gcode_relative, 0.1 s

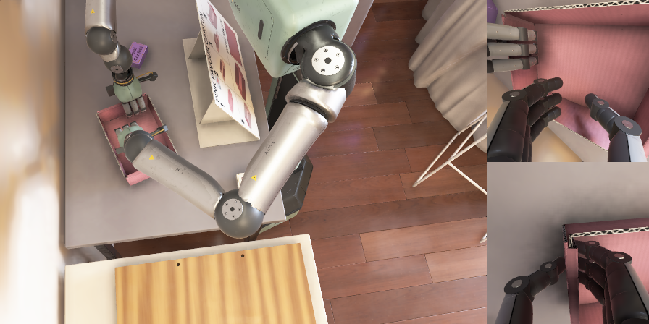R 434 -141 22, 0 7 -100, -2 100 7, 3, tips 0 -10 142, 23 11 145, 0 11 144, -23 11 145. L 485 -1 77, 2 -51 -86, -2 86 -51, 31, tips 0 33 148, 23 -16 147, 0 -16 147, -23 -16 147. Base. Camera 534 605 1285, -24 -31 -92, -89 45 8

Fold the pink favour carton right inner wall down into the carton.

T1 G91 G1 X0.0 Y0.0 Z0.0 A0.0 B0.0 C0.0 S0.0
T2 G91 G1 X3.5 Y-18.5 Z2.5 A-2.7 B0.1 C-0.2 S22.6
T2 M100 (thumb) 0.0 -3.4 -0.9
